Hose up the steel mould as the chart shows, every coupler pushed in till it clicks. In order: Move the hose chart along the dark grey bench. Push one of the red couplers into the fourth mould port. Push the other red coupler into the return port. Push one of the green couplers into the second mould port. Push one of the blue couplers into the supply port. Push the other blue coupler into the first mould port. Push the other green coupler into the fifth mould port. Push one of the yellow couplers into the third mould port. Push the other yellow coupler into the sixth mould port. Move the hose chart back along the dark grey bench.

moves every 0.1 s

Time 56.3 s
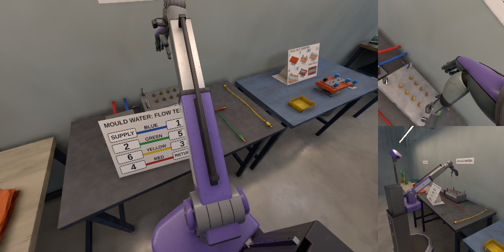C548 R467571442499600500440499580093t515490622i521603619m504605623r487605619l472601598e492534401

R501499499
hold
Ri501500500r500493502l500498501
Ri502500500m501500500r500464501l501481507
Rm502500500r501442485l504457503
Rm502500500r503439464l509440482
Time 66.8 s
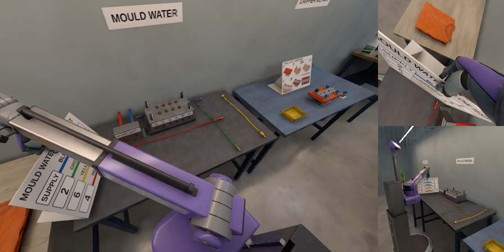C548 R358627327550586506415550484000t512541623i521554620m501553621r491531579l481532571e379576324

R495519502
R496518498
R492515496500500500500
R489512494
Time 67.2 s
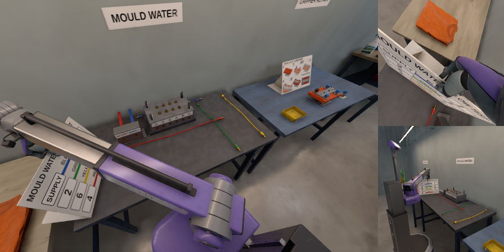C548 R355635327549587507415550481000t512541623i521554620m501553621r491531579l481532571e376583324

R489511494
R490512494i499489495m502497498
R491514493i499488495m502496498
R491516493m502495498
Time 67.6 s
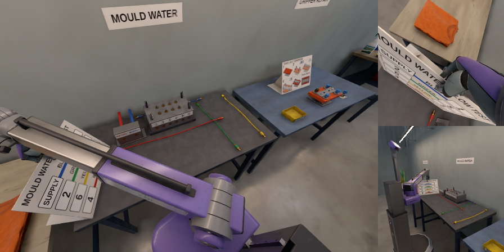C548 R349639324549587508415550481000t512540623i522552620m502552621r491532576l481532570e370586322

R492515494i498488495m502495498
R497511496m502495498
Rr500498500
hold
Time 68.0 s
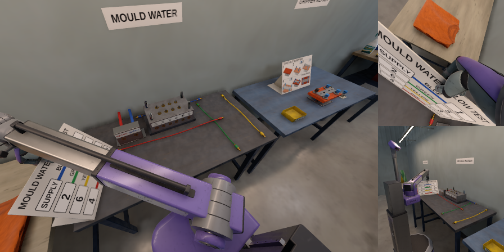C548 R346642323550586508416551481000t512538624i519551619m504551620r491532577l481532571e367589321

R502504500
R502505500t502521492i501497499m500501500
Rt501507498i500499500r500500501
Rt501500500i500501500r500500501
Rt500500499
Rt500501499i500502500m500501500r500501501
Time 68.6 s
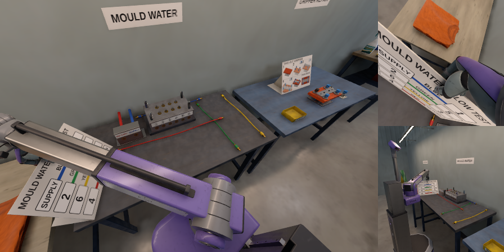C548 R346643323549587508415550481003t512534625i519551619m505551620r491531575l481532570e368590321

Rt500502499m500502500r500501502
Rt500500499i499504500m500503500
Rt501496498i500510502m500508501
Rt503492497i502518503m501512502r499500505
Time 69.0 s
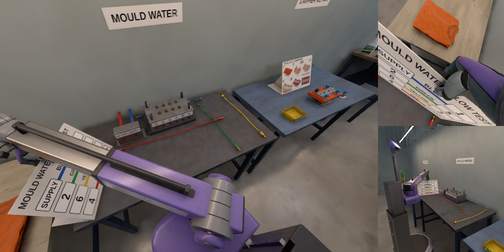C548 R346643323549587508415550481009t512532624i518556620m505555621r492532574l481532570e368590321

Rt504488497i503521503m501515502r499500506
Rt502490499i504519501m501514501
Rt501491501i503516501m501513501r500501506
Rt500493501i502512500m501511500r500502506
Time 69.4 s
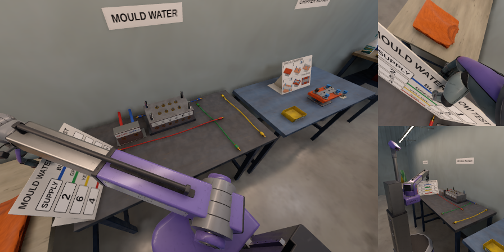C548 R346643323549587508415550481042t515520622i523580623m506573623r491531575l481532571e368590321

Rr500502507
Ri501502500
Ri500499500r499502508
Ri500498500
Ri500497500r499502508
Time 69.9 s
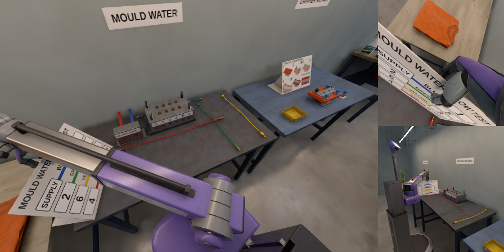C548 R346643323549587508415550481052t515515622i524584623m506580623r491531576l481532571e368590321

Ri500497500r500503509
Ri500497500
R503500501i500497500r500503509
R498492500i500497500r499503510
R492482499
R485472497r500501502
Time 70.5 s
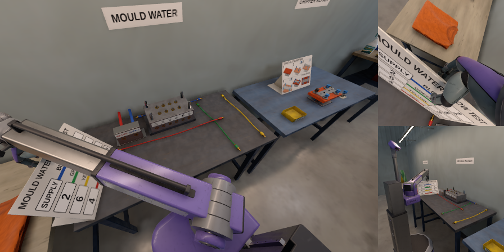C548 R344640322549587508415550481050t515515622i523580623m506580623r491534585l482532571e366587320

R482467495r500498495
R485471495r500498493
R490478497
R496487498r500499497
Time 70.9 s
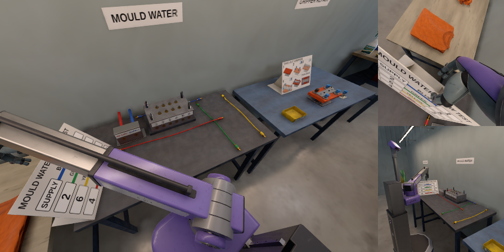C548 R337629321549587508415550481050t515515622i523580623m506580623r491532580l482532571e359577319

hold
hold
hold
R511497507500506501500t500501500m500499500
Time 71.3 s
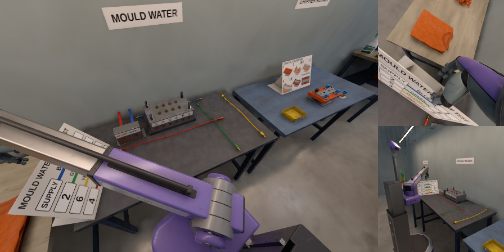C548 R337627320549587507415550482050t515515622i523580623m506580623r491531579l482532571e359576319

R523495514500512501500t500504500i500497500m500495500
R537492523500519502500
R545491528499525502500i500496500m500496500
R554490531499529503500t500502500i500495500m500496500
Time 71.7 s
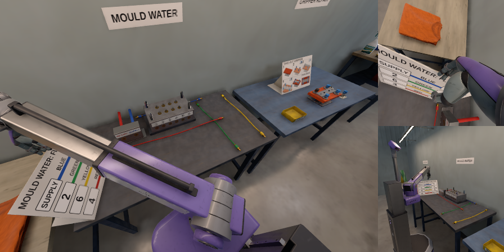C548 R352625330546588491412547508042t515519622i523577623m506575623r491531579l482532571e374574326

R557491530500530502500
R558491530501531502500t500502500i500497500
R557490531501531502500i500498500
R555489533501531502500t500507498i500496499m500497499r500499497l501500499
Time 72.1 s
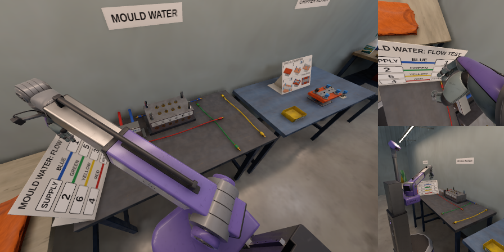C548 R375621343535590473423543546037t515521622i523572623m506572623r491531579l482532570e400572335

R554488535501531502500t500502500i501500500m500501500r500500499l501500500
R554490533502531502500i500501500m500501500
R556494531502531501500
R557497530502531501500
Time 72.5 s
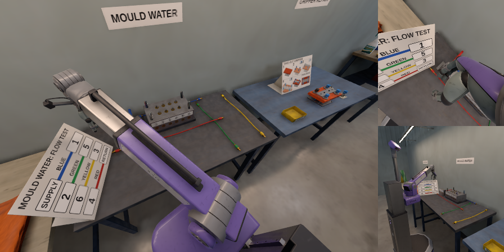C548 R397618356517591463450540577035t515522622i524572623m506573622r491532578l482532570e422570341

R559498531502531501500
R558499531503531501500
R557499529503531500500
R557498529503531500500
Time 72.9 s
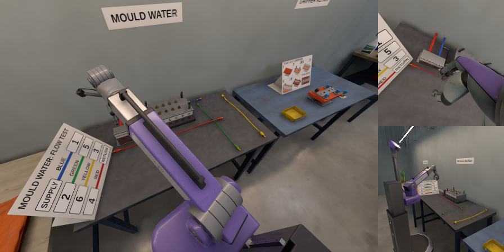C548 R420618369497593463488537592035t515522622i523572623m506573622r491532578l482532570e443571346

R557495530503531500500
R555495531503530499500
R554497532503530499500
R555499531503531498500
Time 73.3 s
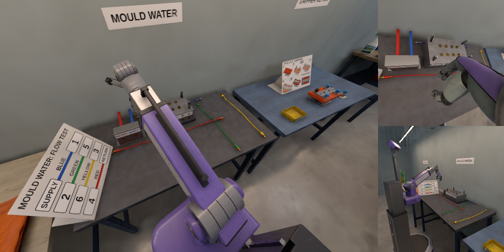C548 R442617382481594471529533590035t515522622i523572623m506573622r491532578l482532570e459571352

R557500530503532498500
R555500530503531498500
R554500531503531498500
R553499531503531497500
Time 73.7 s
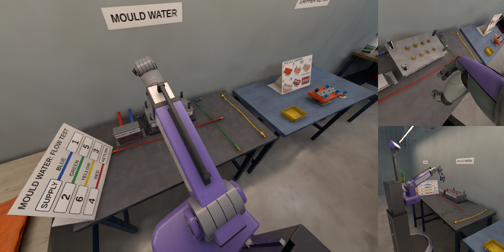C548 R465617395473595485566530569035t515522622i523572623m506573622r491532578l482532570e472572360

R553499531503531497500
R553499531502531497500
R554500529502531497500
R555502528502531496500
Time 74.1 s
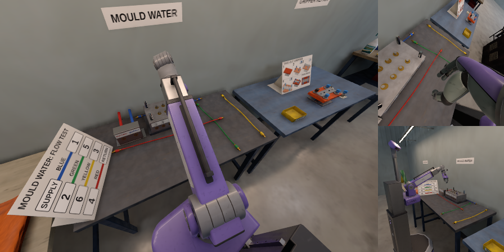C548 R487617408472596500591526534035t515522622i523573623m506573622r491532578l482532570e483572372

R553505526501531496500
R552513528501531496500
R550521528501531496500
R550532530500531496500
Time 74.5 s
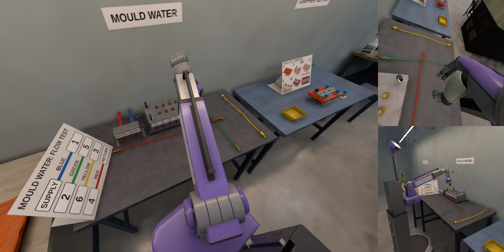C548 R508624419479597513597522490035t515522622i523573623m506573622r491532578l482532570e495576387

R549542532500531496500
R551551531500531496500
R552556529500531497500
R555559530499531497500
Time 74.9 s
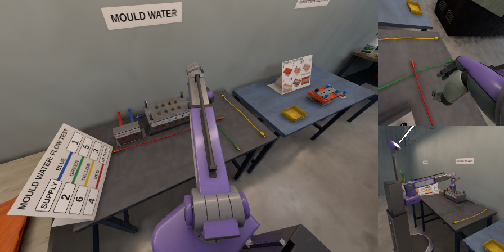C548 R530646432491598519584518448035t515522622i523573623m506573622r491532578l482532570e509593407

R555558531499531497500
R556556530499531497500
R555555529499530497500
R549552526498527497500
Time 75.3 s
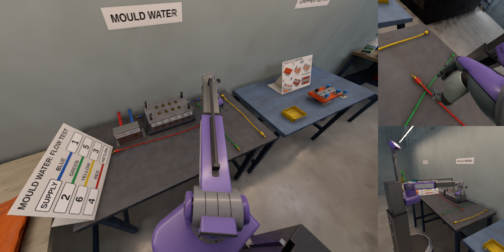C548 R550667444501598518558514420035t515522622i523573623m506573622r491532578l482532570e529614429

R539548521499522498500
R524541513500514499500
R509531506500506500500
R501515501500502500500
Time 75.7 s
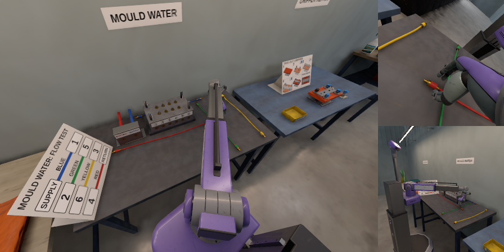C548 R561685450507599516539512409035t515522622i523573623m506573622r491532578l482532570e540630441

R500505499
hold
hold
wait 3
R499498499
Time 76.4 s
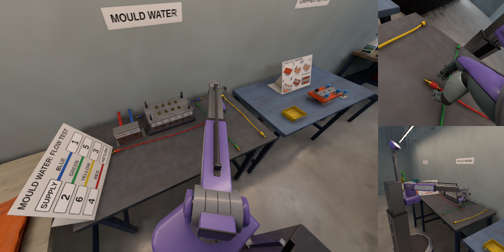C548 R561686450507599516539512409035t515522622i523573623m506573622r491532578l482532570e541631441

hold
hold
hold
R499505498497500501500
R498511497494500503500
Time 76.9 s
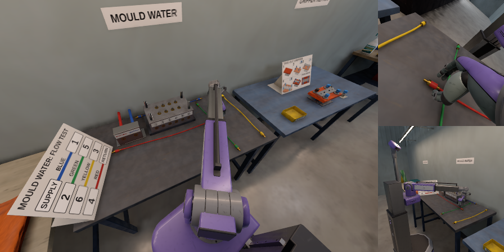C548 R561686450507599515539512408035t515522622i523573623m506573622r491532578l482532570e541632442

R498518497493500504500
R498521497494501503500
R499519499
R500514500499500501500
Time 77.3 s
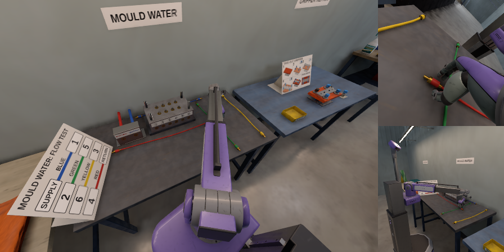C548 R560695449503600506538505407035t515522622i523573623m506573622r491532578l482532570e542640445

R500508499
hold
R500499499
Rm500500501
Rt500502500i500498500
Rt500506500i500495500m500496500
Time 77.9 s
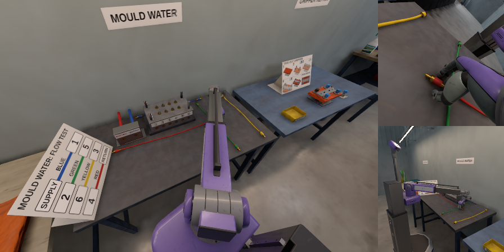C548 R560697449502600506538505408035t515522622i523572623m506572623r491532578l482532570e542642445

Rt500509500i500492500m500493500
R499500500t500511500i500490500m500490500
Rt500510500m500489500
Rt500504500i500495499m500495500
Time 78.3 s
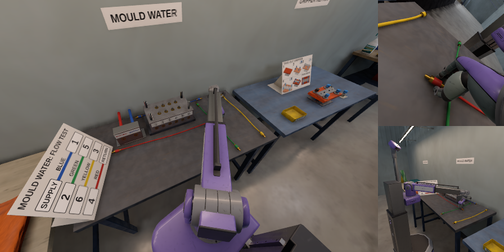C548 R560697449502600506538505408015t515533623i524563623m506563623r491532578l482532570e542642446

Rt500498500i500501500m500495500
R500499499t501511495i499494499m500496498r500499498l500500499
R501499499t503524489i498488497m499491495r500499496l501500497
Rt503528487i498486496m499489494l502499496
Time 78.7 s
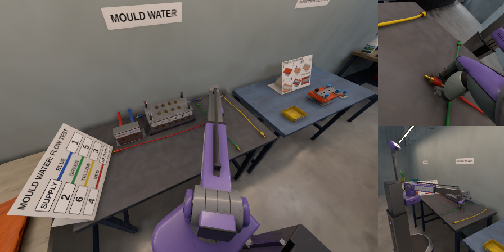C548 R560697449502600506538505408012t515534621i524563623m506560623r491531577l482532569e542642445

Rt502521491i498488497m499490495r501499496l502499496
Rr500499496l502499496
Rt503521491i498487497r500499496l501499496
Rt503523490i498487496m500489495r500499496l501499496
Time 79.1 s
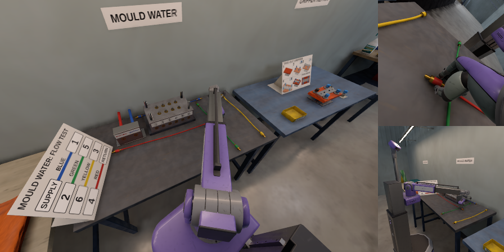C548 R560697449502600506538505408011t515535621i523562623m506560622r492530573l484531564e542642445

Rr500499496l501500497
hold
Rt503524489i498486496m499488495r500499496l500500498
R500498499t503525489i498485496r500499496l500500498
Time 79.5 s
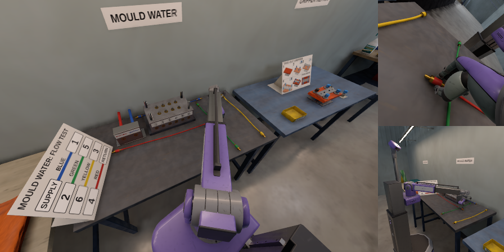C548 R560697449502600506538505408011t515535621i523562623m506560622r492529570l484530560e542642445

R499489498502500500500t504526488m499487494r500499496
R499476496504499499500r500500496l500501499
R505467491504496499500l500501499
R513463486504493499500
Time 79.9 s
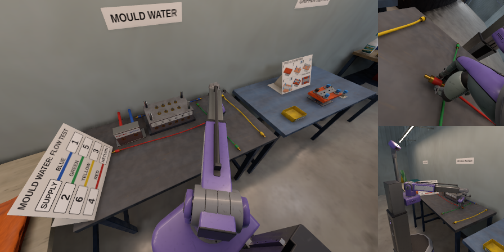C548 R560689447503599510540508409011t515535621i523562623m506559622r492528566l483531557e542634441

R529471479501490498500
R545482474498487497500t503525489m499488495r500501497
R554491469496484497500
R554494466495484497500
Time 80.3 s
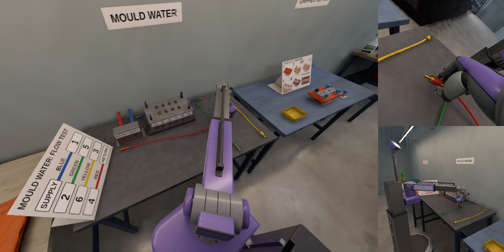C548 R577680438503599510556506417011t515534622i523561623m506559622r492529564l483531556e552627429

R553494463496484496500t503525489
R554494462497483496500t503524490i498487496m500489495
R553493461499482496500
R551493461500481496500t503523490
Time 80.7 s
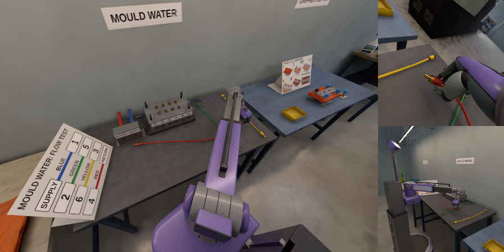C548 R600678423505600507575501433011t515534622i523562623m507559623r492529564l483531556e566626411

R543492460500479496500t503524490
R532493460501477497500t503525489i498486496
R505495466502477498500
R476497474502477499500
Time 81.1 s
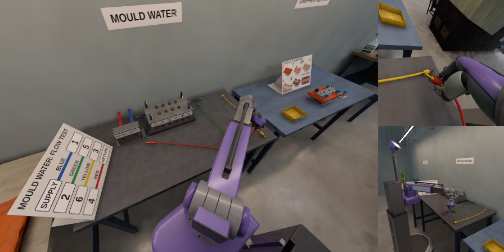C548 R612675408506599511592499460011t516535622i523562623m507559623r492529564l483531556e572625388

R454498489501480500500
R443498502501484502500
R438500512501487503500
R436501516500488503500
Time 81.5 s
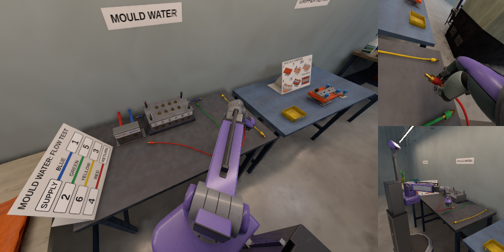C548 R591675407501599513599501484011t516535622i523562623m507559623r492529564l483531556e554624377

R435502517500489503500
R434502515500489503500
R434501512500489503500
R434501509500489503500
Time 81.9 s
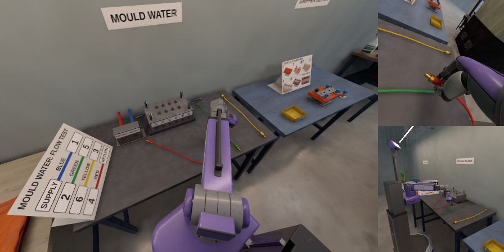C548 R563676413497599513600503500011t516535622i523562623m507559623r492529564l483531556e534624378

R433501506500489504500
R431502504500489504500
R432502503500489503500
R432501502499489503500
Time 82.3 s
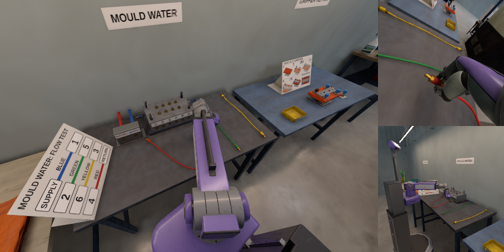C548 R535677414492599512598506516011t516535622i523562623m507559623r492529564l483531556e514624375

R434501500499490504500
R434502500499490504500
R435502501499489503500
R434502502499489503500
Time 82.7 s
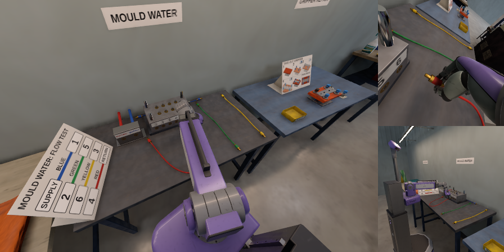C548 R511677414487599509595510529011t516535622i523562623m507559623r492529564l483531556e495624374

R442505496499490503500
R453509487499492503500
R470513485499495503500
R485516489500497502500
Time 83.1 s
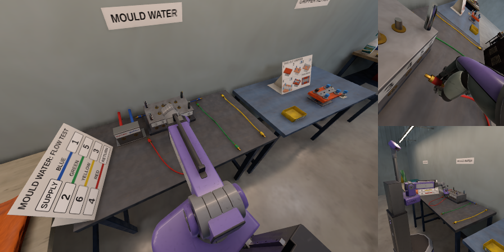C548 R488681410484598506590513541011t515535622i523562623m507559623r492529564l483531556e483626369

R496512495
R500505498
hold
hold
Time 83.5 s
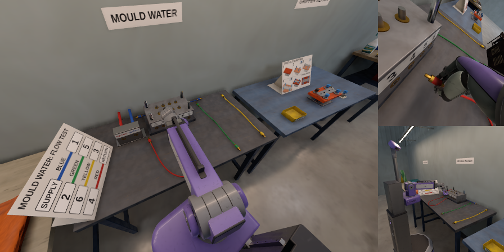C548 R487684409483598506590513543011t515535622i523562623m507559623r492529564l483531556e482629368

hold
hold
R501500500
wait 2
Rt503524490l501500505
hold
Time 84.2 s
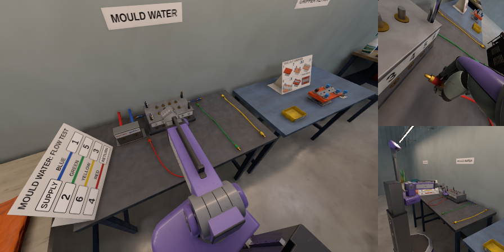C548 R487684409483598506590513542011t515535622i523562623m507559623r492529564l483531557e482629368

hold
Rl501500504
hold
Rl502500504
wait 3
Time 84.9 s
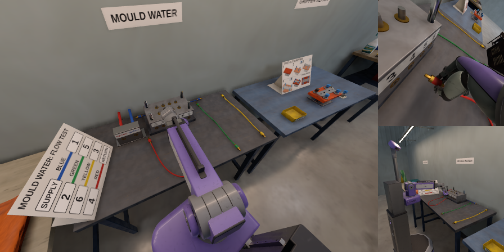C548 R487684409483598506590513542011t515535622i523562623m507559623r493529565l483530561e482629368

R499500506497502499500
R496501513495504498500
R494502518495504498500
R494502517496503498500
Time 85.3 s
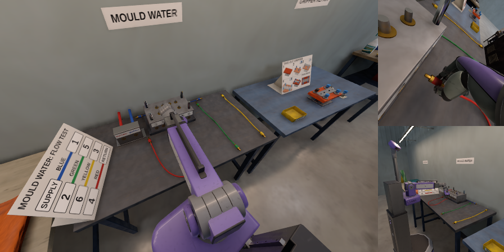C548 R485685414485599501592513538011t515535622i523562623m507559623r493529565l483530561e479629376

R496501514
R497500512
R497499509
R497499507
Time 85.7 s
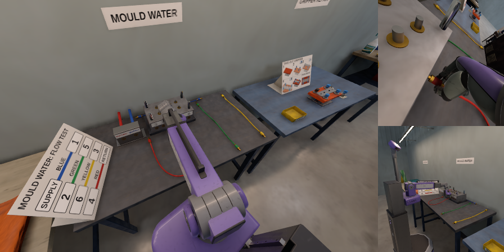C548 R483685419486599500592513537011t515535622i523562623m507559623r493529565l483530561e476629382

hold
R499499502
hold
hold
R498499504
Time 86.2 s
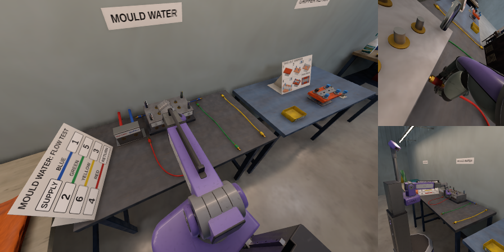C548 R483685419486599500592513536011t514535622i523562623m507559623r493529565l483530561e476629383

R496499506
R493499509l500499504
R491499512
R490499515
